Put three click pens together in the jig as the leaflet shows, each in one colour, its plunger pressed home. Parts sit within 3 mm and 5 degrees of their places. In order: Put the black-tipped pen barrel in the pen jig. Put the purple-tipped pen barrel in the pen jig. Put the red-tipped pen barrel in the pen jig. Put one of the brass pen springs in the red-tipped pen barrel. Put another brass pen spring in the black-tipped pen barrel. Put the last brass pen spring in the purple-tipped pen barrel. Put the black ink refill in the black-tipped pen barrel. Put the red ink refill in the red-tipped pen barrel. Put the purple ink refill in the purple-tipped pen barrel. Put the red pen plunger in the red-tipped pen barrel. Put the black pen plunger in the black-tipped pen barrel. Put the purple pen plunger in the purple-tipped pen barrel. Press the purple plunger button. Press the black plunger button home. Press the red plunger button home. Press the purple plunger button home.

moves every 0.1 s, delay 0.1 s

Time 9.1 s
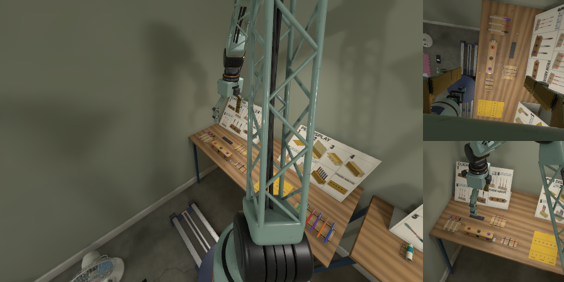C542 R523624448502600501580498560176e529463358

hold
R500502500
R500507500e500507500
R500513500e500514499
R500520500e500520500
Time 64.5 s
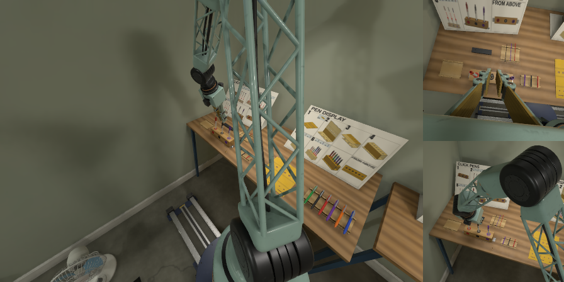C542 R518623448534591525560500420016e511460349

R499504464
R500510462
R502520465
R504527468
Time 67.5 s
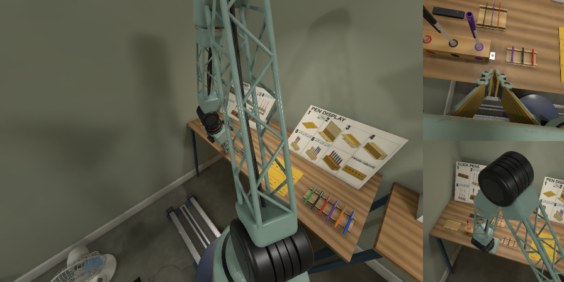C542 R523659416534591524560499420003e504470365

R500483501
R501474502
R502468505
R503463508
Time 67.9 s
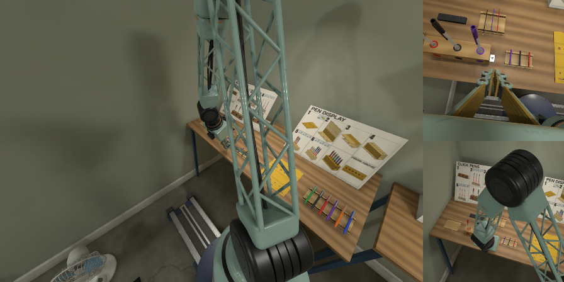C542 R524652416534591525560500420003e506465358

R504462510
R504460511
R505460513
R506463516
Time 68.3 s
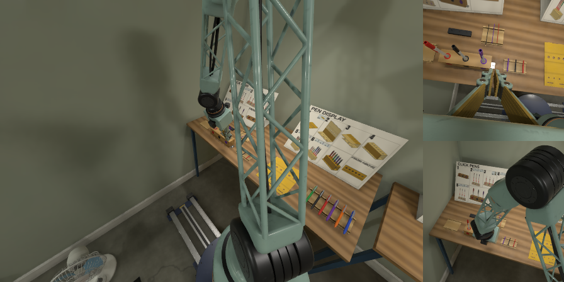C542 R525636420533591524560500420003e513456343

R506468518
R505475521
R505482523
R505491524
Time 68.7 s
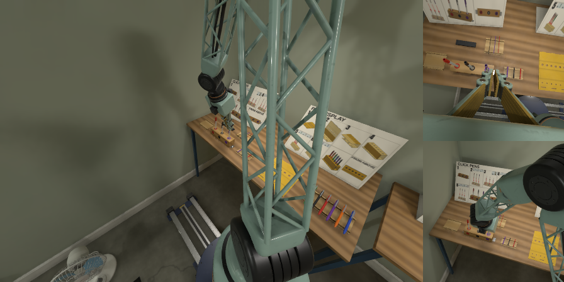C542 R527622427533591524560499420003e517452335

R505497521
R504502515
R502504509
R501505504
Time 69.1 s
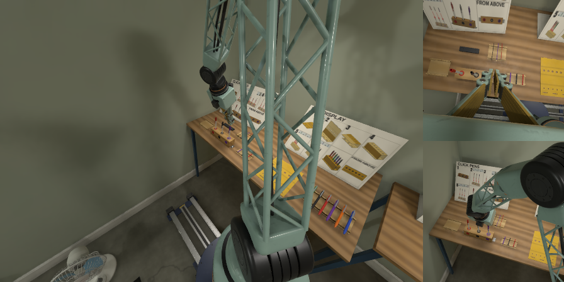C542 R529620435533591523559499420003e518454339

R501504502
R500502501
hold
R500500500
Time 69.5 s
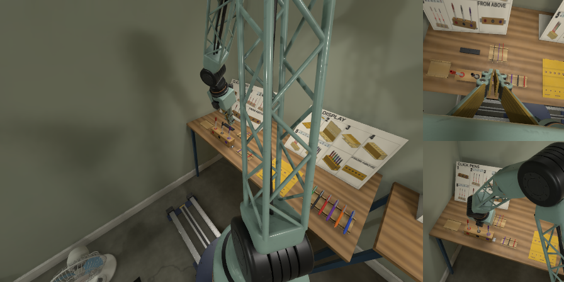C542 R529621437534591524560499420003e518455341

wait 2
R500501500
R500503499
R500505499
R500505500
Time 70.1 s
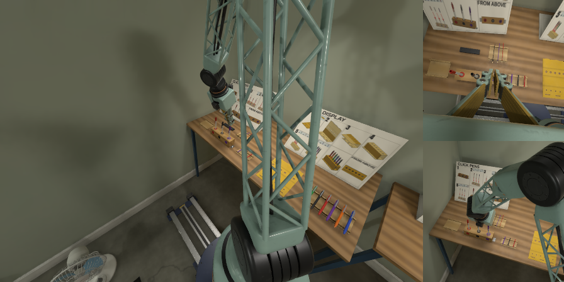C542 R529622437534591524560499420003e518455341

R500505500
R500505500
R500505500
R499503501
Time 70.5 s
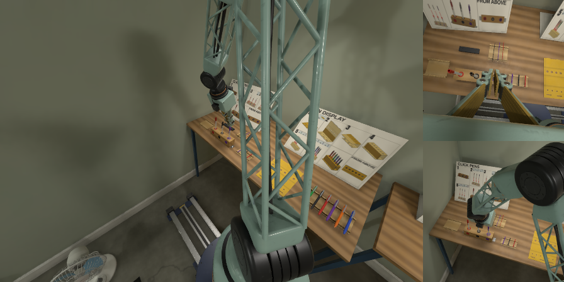C542 R529624437534591524560499420003e517456343

hold
R500500500
hold
hold
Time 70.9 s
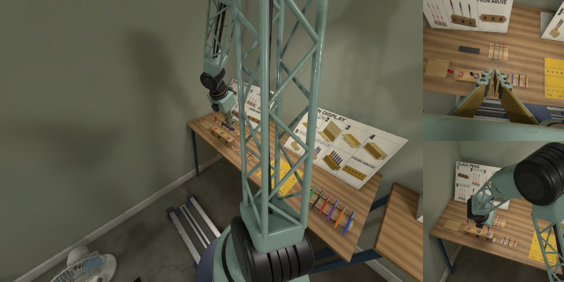C542 R529625437534591524560499420003e517456344

R500500500500500500514
R500500500500500500508
hold
hold
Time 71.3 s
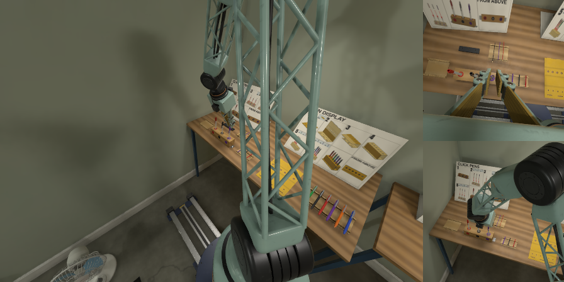C542 R529625437534591524560499420014e517456344

hold
hold
R500499500
R500497501500500500496
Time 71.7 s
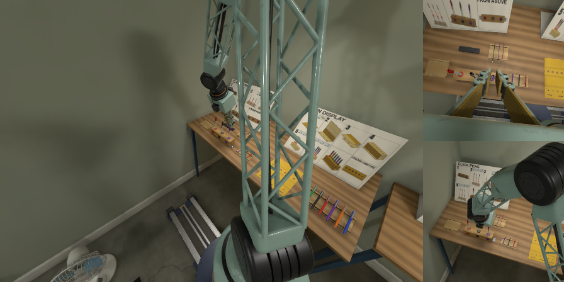C542 R529625437534591524560499420014e517456344

R503495503499500501500
R508494506498500503500
R514496511495500506506
R519499516493500509500
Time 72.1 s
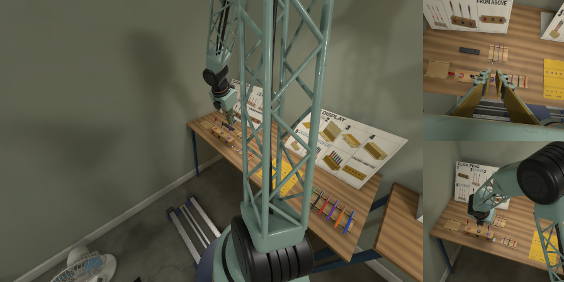C542 R531623438531592522560499420014e519455343

R523502520491500511500
R524504521491500511500
R524508521491500512500
R524514522491500513500
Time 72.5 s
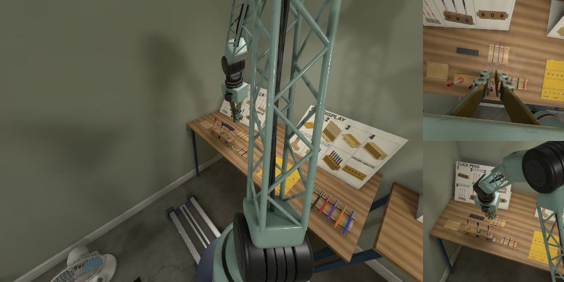C542 R541624447517598509560498420010e529459350

R525521522490500514500
R523528521489500514500
R522533520490500515500
R521536519490500515500
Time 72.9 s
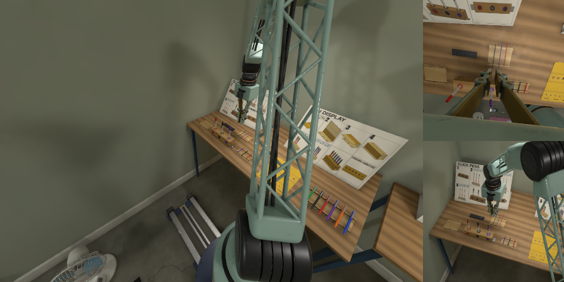C542 R551634456496600493560497420010e542470368

R521536517490500514500
R519536515491500513500
R516532512493500510500
R511528509495501507500
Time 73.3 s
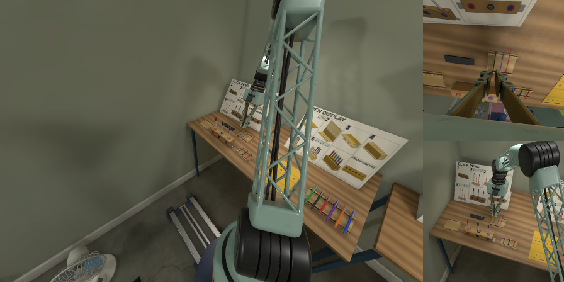C542 R560649463477595478561497421010e558489389

R505523505497501504500
R502519502
R501516500501500500500
R501514499
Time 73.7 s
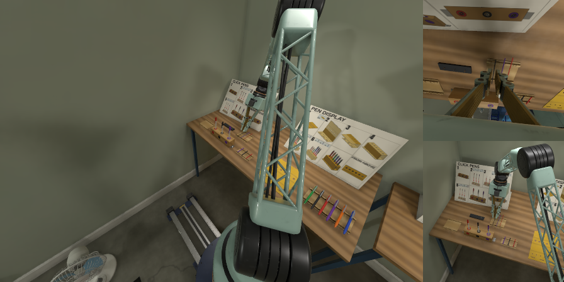C542 R562658466471592474561496421010e564501398

R501512499
R499508500
R500504500
hold
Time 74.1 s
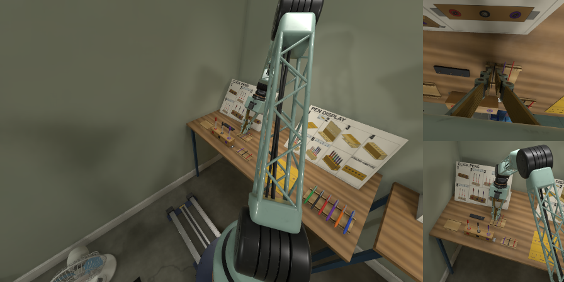C542 R562663466471592474561497421010e565504400

hold
hold
hold
R500500501500500500490
hold
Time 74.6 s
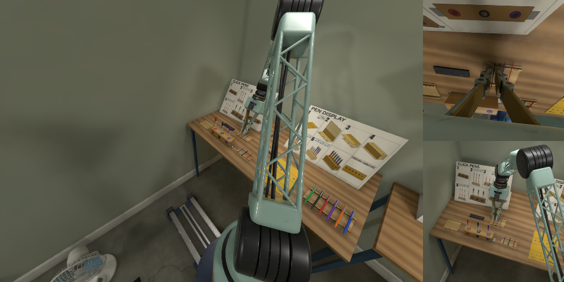C542 R562663466472592475561497421010e565503400

hold
hold
hold
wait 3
R499497500
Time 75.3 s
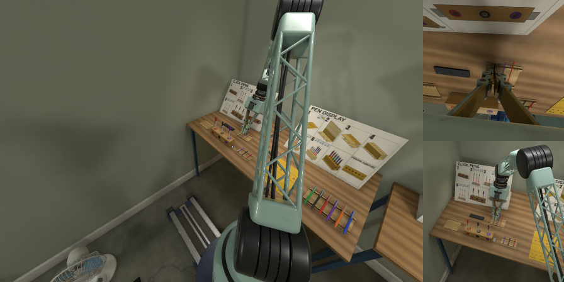C542 R562663466472592475561497421002e565504400

R499493500
R499487500
R499481499501500499500
R497473499503500496500
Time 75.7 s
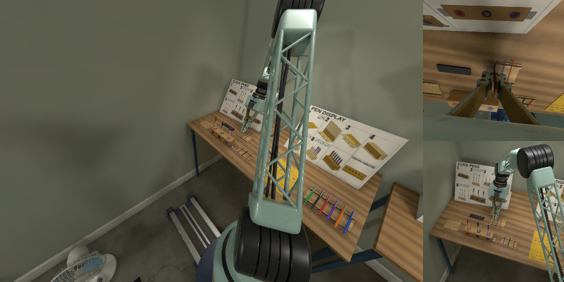C542 R562659466472593475561497420002e564502399

R494466499505500493500
R490460498507499490500
R488458497509499488500
R486459496510500486500
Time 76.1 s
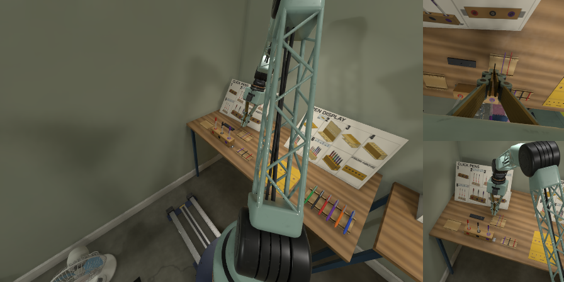C542 R559644465482597483561498420002e557489389

R485464496510500486500
R483471495509501486500
R481476494509501485500
R480481493509502484500
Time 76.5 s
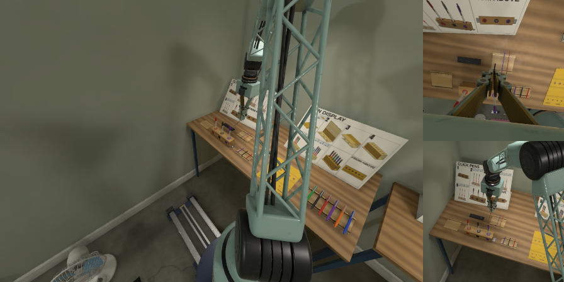C542 R552629463501600498559498419002e544472371

R479483493510502484500
R479484493510502484500
R479484493510502485500
R479485493510502485500
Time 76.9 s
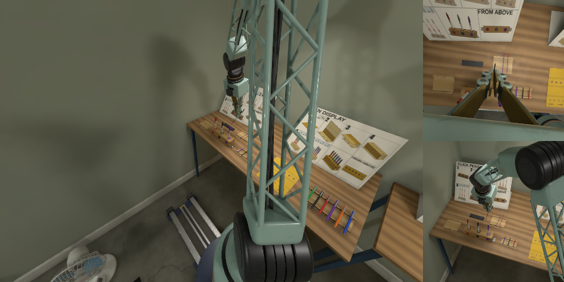C542 R543621459523596513556498417002e530463359

R480485492510502484500
R479485492510503484500
R479485492510503484500
R479485493510503484500
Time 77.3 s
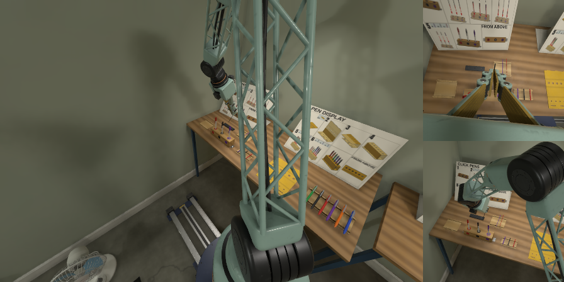C542 R534614456544586526553499415002e517459351

R480485493510503484500
R480486493510503484500
R481487493509503485500
R481489493509503485500
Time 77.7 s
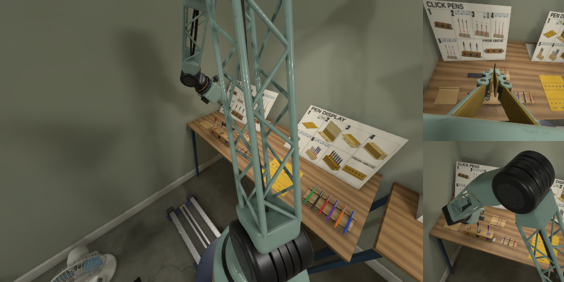C542 R525608452561570536550501414002e504460349

R483494493509503485500
R486501494508503485500
R488506495507503486500
R490510495506503488500
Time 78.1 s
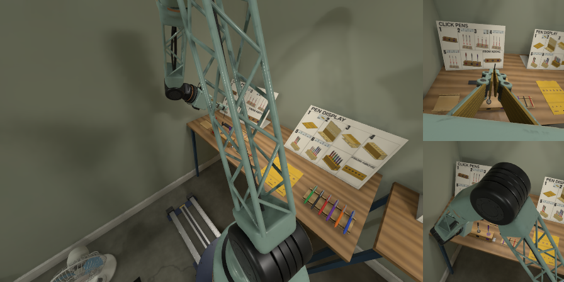C542 R517606450574552542548502412002e490466352

R492511495505503490500
R495509497504502492500
R497506498502501495500
hold
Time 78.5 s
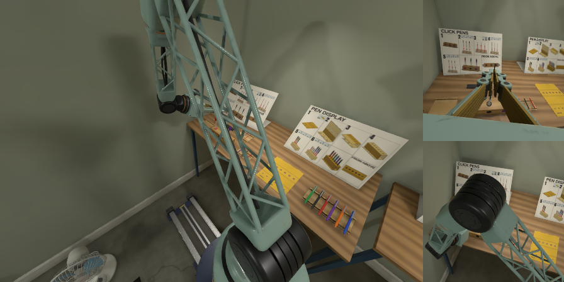C542 R513609448581539543546503411002e478475360

R501501499
hold
hold
R500502500
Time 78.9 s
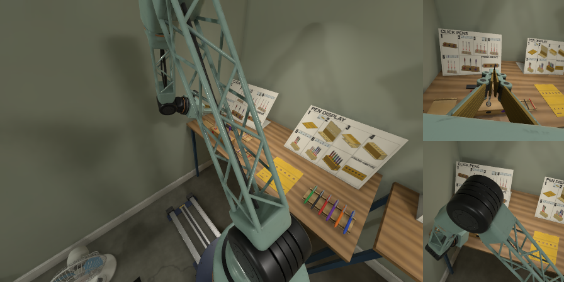C542 R513610448582539543546502411002e477476361

R500503500
R500506499
R500509499
R500512500
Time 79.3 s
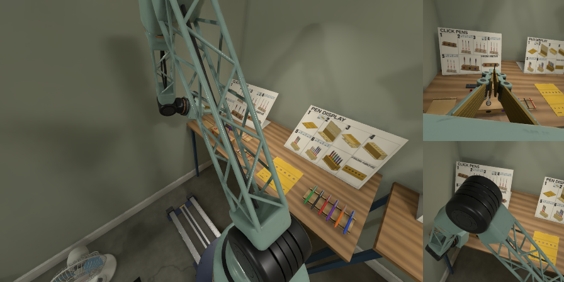C542 R513612447582539543546502411002e476477362

R500513500
R500514500
R500514500500500500500
R500514500
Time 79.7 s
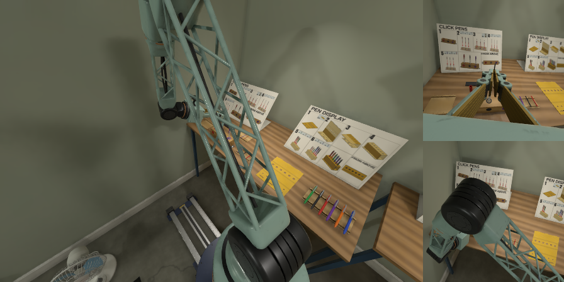C542 R513617447582538543546502411002e474481365

R500514500
R500514500
R500513500
R500510500
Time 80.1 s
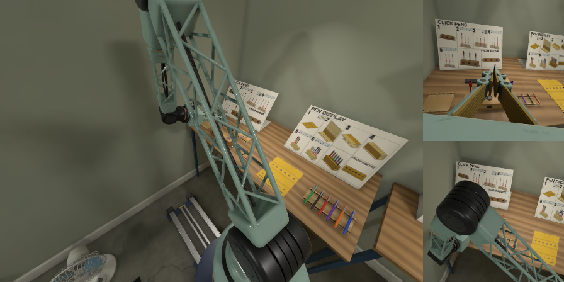C542 R514623447582538543546502411002e471485369

R500506500
R500503500
hold
hold
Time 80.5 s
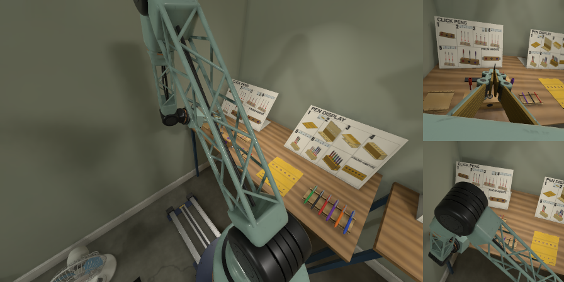C542 R513626448582538543546502411002e470487371

hold
R500500500500500500514
R500500500500500500504
hold
hold
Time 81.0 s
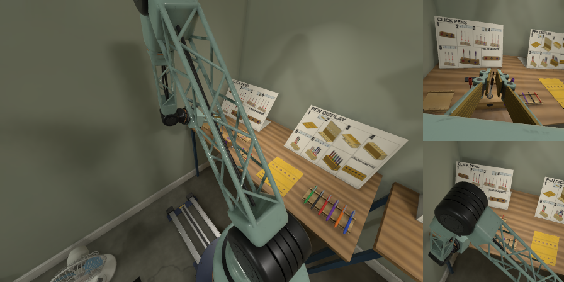C542 R513625448582538543546502411009e470487371

hold
hold
hold
hold
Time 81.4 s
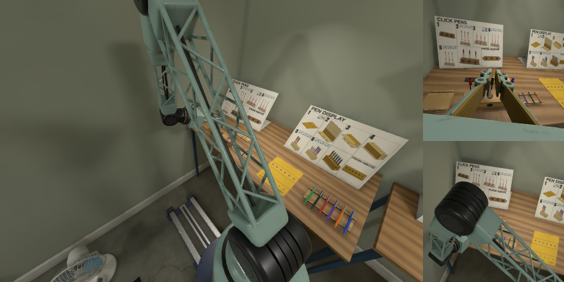C542 R513625448582538543546502411010e470487371

hold
hold
R500498500
R501496500
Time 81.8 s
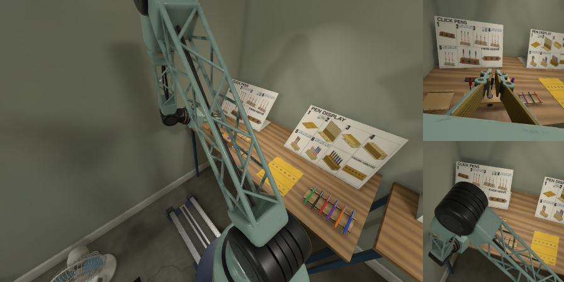C542 R513625448582538543546502411010e470487371

R503494500499500502500
R505493500498500504500
R510492501496499507500
R514494502493499510500
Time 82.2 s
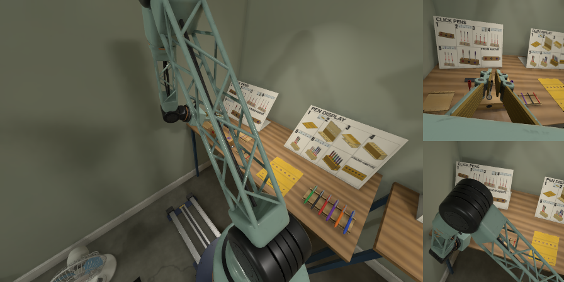C542 R515623448580542542546502411010e473484369

R519496502491498513500
R521498502491498515500
R522498502490498516500
R522498502490498517500
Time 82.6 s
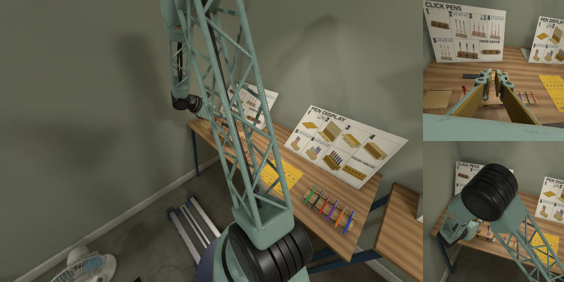C542 R524622449570560538548500412010e488472362

R522498502490498517500
R522498502490497517500
R521498502490497517500
R521497501491498516500
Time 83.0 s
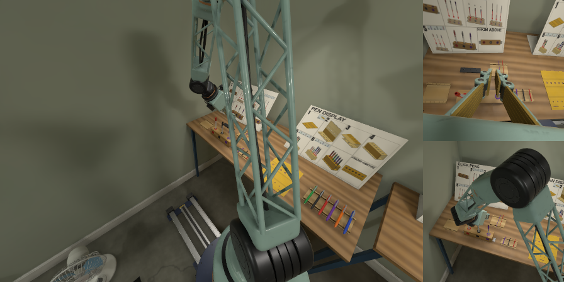C542 R533621450553579530551498414010e507463355

R520498502491498515500
R519498503491498514500
R520499502491498514500
R519501502491498514500
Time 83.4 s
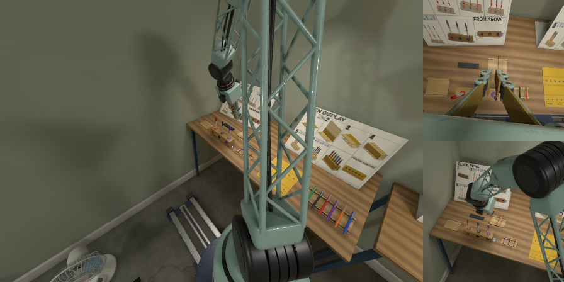C542 R542620451535592519554498416010e522459351

R520504502491498514500
R521512503490498515500
R521520503490498515500
R521527504489498515500
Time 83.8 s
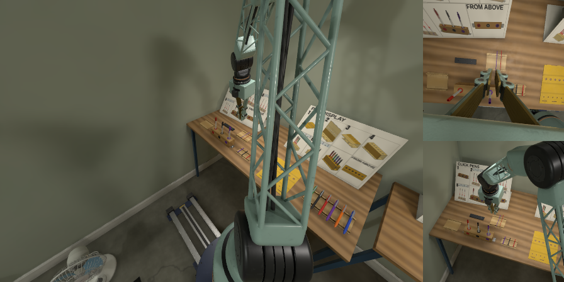C542 R551624453514599507556498417010e534461355

R520531503489498515500
R521534503489498514500
R521534502489497514500
R521534502489497514500
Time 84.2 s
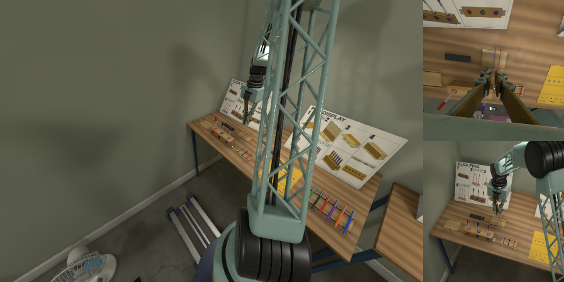C542 R560637454494599491559496420010e548472370

R520533503490498514500
R517531503492499512500
R514527502494499509500
R509523501496499506500
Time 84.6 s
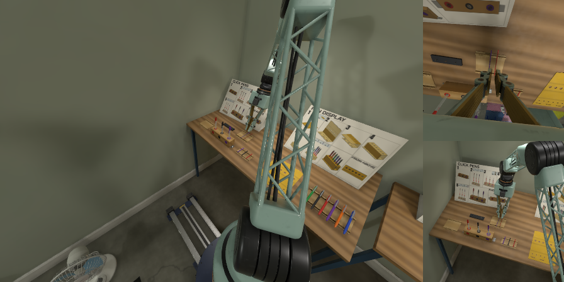C542 R568651456476594477563497422010e563489387

R505519500
R502517500500500500500
R500514500
R500513500
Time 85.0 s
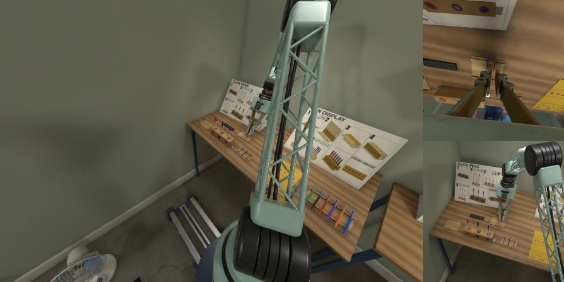C542 R570659456472592474563497423010e569497394

R500510500
R500507500
R500504500500500500500
hold
